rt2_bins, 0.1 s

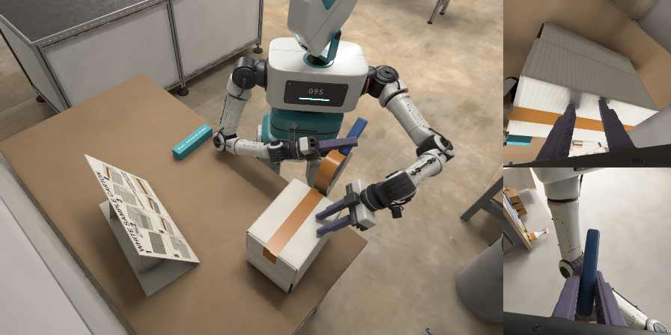R 284 131 1081, 5 93 35, 49 -33 80, 22. L 543 27 990, 1 -59 -81, 100 0 1, 39. Base. Camera 1043 -170 1853, -63 -2 -78, -7 100 3

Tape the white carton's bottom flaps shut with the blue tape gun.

0 133 124 134 134 136 127 255 128 128 128 128 128 128 176 128 128 128
